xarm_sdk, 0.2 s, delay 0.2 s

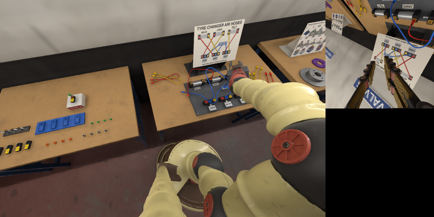R 638 -149 364, 91 -22 -35, -1 83 -55, 25. Base. Camera 34 201 863, 41 8 -91, 18 -98 0
arm.set_servo_cartesian([638.4, -148.7, 363.9, -122.6, 48.9, -129.6])
arm.set_gripper_position(160)
base.move(0.0, 0.0, 0.0)

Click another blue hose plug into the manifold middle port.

arm.set_servo_cartesian([650.3, -97.4, 363.9, -151.7, 53.7, -156.0])
base.move(0.0, -0.1, 0.0)
